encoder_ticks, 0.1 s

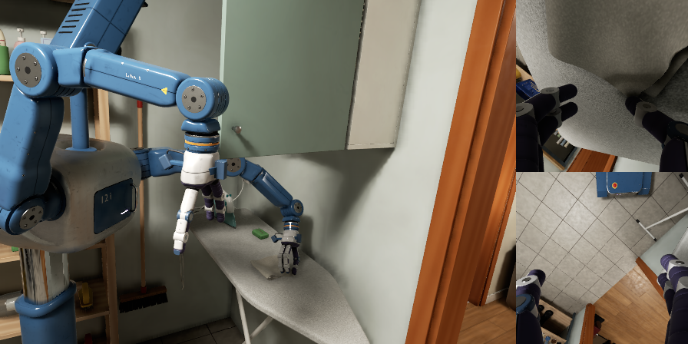R joints 162 0 81 0 -80 -90, 544 -226 1328, 0 0 -100, 0 100 0, 126, tips 0 -75 146, 12 74 147, -12 74 147. L joints 99 33 48 32 -63 -159, 623 404 913, 15 -54 -83, 35 82 -46, 54, tips 0 36 146, 12 -36 146, -12 -36 147. Torso joints 831. Camera 800 -769 1601, -26 93 -26, 96 29 7
3894,2048,2970,2048,1135,1024,126,0,-75,146,12,74,147,-12,74,147,3171,2427,2599,2412,1334,236,54,0,36,146,12,-36,146,-12,-36,147,831

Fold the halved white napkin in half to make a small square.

3893,2047,2969,2048,1135,1024,126,0,-75,146,12,74,147,-12,74,147,3164,2432,2587,2412,1324,236,59,0,41,146,12,-36,146,-12,-36,147,831
